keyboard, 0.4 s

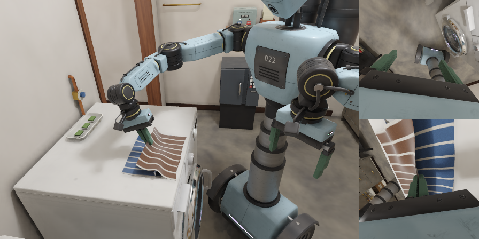R -142 544 706, 34 94 -6, -92 35 16, 2. L 259 407 440, 0 100 0, -57 0 82, 110. Camera 1448, -3 54 84, 100 5 0

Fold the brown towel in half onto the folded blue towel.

R> d22 f2 s6 l3 x2
